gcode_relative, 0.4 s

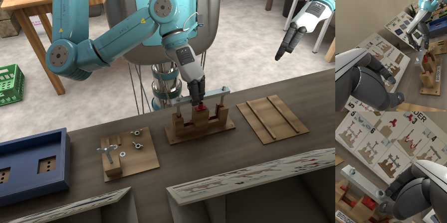R 427 -7 144, 2 11 -99, 100 7 3, 12, tips 14 32 125, 19 59 126, 3 59 125. L 402 235 207, 1 -37 -93, -66 69 -29, 11, tips 15 -29 124, 15 -65 125, 6 -44 74. Base. Camera 856 -161 565, -68 12 -72, 24 97 -6

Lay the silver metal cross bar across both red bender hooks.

T1 G91 G1 X0.4 Y0.2 Z-0.3 A0.0 B0.0 C0.0 S12.0
T1 M100 (thumb) -4.1 -34.3 14.0
T1 M100 (index) -0.5 24.3 10.5
T1 M100 (middle) -0.9 11.0 4.7
T2 G91 G1 X0.0 Y0.0 Z0.0 A0.0 B0.0 C0.0 S10.5
